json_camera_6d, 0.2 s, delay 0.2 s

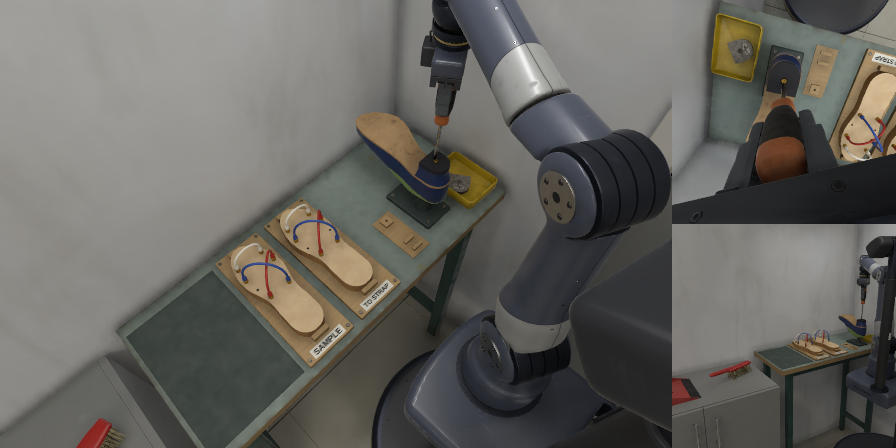R 185 -211 795, 7 55 84, -27 82 -51, 29. Base. Camera 884, -7 -55 -83
{"arm": {"position": [0.185, -0.211, 0.795], "rotation": [0.960, 0.191, -0.206, -0.272, 0.816, -0.510], "gripper": 0.029}, "base": [0.000, 0.000, 0.000]}

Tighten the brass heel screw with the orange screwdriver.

{"arm": {"position": [0.188, -0.211, 0.792], "rotation": [0.984, 0.100, -0.151, -0.166, 0.830, -0.532], "gripper": 0.000}, "base": [0.000, 0.000, 0.000]}
